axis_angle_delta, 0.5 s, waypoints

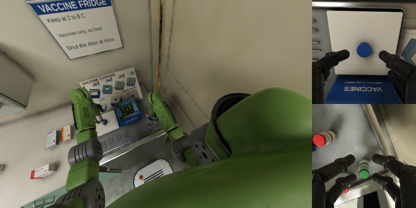R 435 -190 920, 0 0 -100, -43 -90 0, 27, tips 18 -21 147, 18 21 147, -18 22 147, -18 -21 147. L 590 182 968, 0 0 -100, 100 -1 0, 47, tips 18 31 147, 18 -32 147, -18 -69 147, -18 51 147. Base. Camera 98 -31 1660, 50 -25 -83, -44 -90 0

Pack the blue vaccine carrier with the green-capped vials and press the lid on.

right position: 0.0 0.0 -1.2; rotation: 0.18 -0.96 -0.19 0.2; gripper: 2.5; thumb: 0.0 0.2 0.0; index: 0.0 -0.1 0.0; middle: 0.0 -0.5 0.0; ring: 0.0 0.6 0.0
left position: 0.0 0.0 0.0; rotation: -0.72 0.69 -0.02 0.1; gripper: 4.6; index: 0.0 -0.1 0.0; middle: 0.0 0.0 0.0; ring: 0.0 0.1 0.0
base: 0.0 0.0 0.0
